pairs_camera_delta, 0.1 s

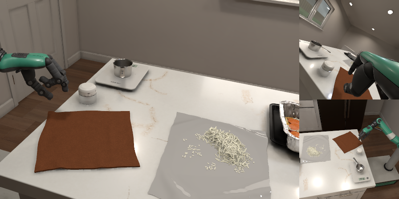R -288 -28 841, 41 75 52, 91 -39 -15, 19, tips 21 30 153, 22 85 155, 9 54 92. Camera 544, 7 -84 -53

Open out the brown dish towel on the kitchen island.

position x=+45 y=+1 z=+6 rotation rx=-0.5 ry=-4.4 rz=+5.9 grip=+1 thumb thumb_x=+0 thumb_y=+0 thumb_z=+0 index index_x=+0 index_y=+0 index_z=+0 middle middle_x=+0 middle_y=+0 middle_z=+0
